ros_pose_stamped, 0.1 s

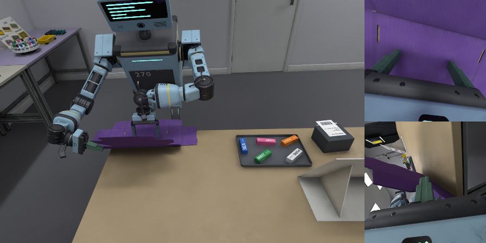R 639 -171 79, 10 93 -36, -3 -36 -93, 0. L 480 5 17, 24 0 -97, 1 -100 0, 110. Base. Camera 1389 281 782, -80 -7 -60, -4 100 -6
right_pose: {position: {x: 0.6387, y: -0.1708, z: 0.0795}, orientation: {x: -0.823, y: 0.041, z: -0.031, w: 0.565}}
right_gripper: {position: 0.0000}
left_pose: {position: {x: 0.4798, y: 0.0050, z: 0.0168}, orientation: {x: -0.993, y: -0.004, z: -0.122, w: 0.001}}
left_gripper: {position: 0.1097}
base: {forward: 0.0000, left: 0.0000, turn_left: 0.000}

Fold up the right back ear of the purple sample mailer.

right_pose: {position: {x: 0.6416, y: -0.2018, z: 0.0538}, orientation: {x: -0.852, y: 0.084, z: -0.053, w: 0.514}}
left_pose: {position: {x: 0.4809, y: 0.0057, z: 0.0061}, orientation: {x: -0.999, y: -0.004, z: -0.042, w: 0.000}}
left_gripper: {position: 0.1100}
base: {forward: 0.0000, left: 0.0001, turn_left: 0.000}
